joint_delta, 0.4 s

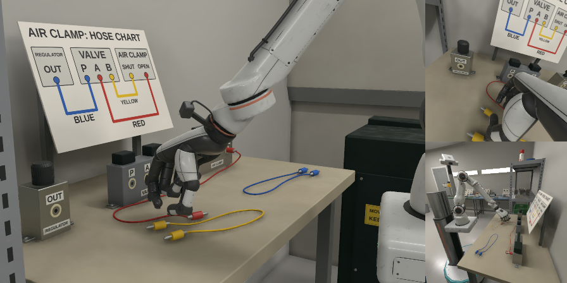R joints -17 10 133 -97 20 135, 588 128 31, 16 25 -96, 86 -51 1, 16, tips 24 39 156, 24 92 157, 8 62 105, -14 57 93, -30 56 85. Torso joints 497. Base. Camera 190 891 338, 35 -92 -19, -93 -36 0

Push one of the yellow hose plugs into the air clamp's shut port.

R494515497473508533497t500501499i500499499m500500501r500500501l500499500 B500500500
